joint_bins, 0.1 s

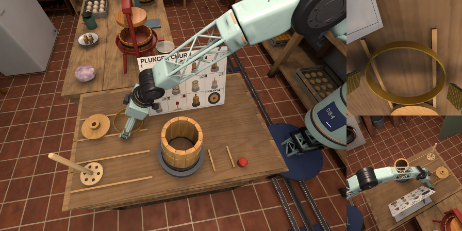R joints 6 66 63 -13 22 21, 1195 -150 858, 48 -14 -87, 27 96 0, 176. Torso joints 155. Camera 1009 291 1593, -6 -50 -86, -99 16 -2

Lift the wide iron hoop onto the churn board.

128 124 130 129 131 127 255 128
